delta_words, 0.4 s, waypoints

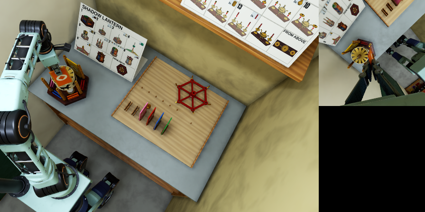R -339 984 503, 1 100 -1, 46 -1 -89, 4. Base. Camera 1321, 11 93 34, 99 -12 0

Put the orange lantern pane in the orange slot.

R right 2 down 121 near 1 tipleft 1 close 4 B500500500
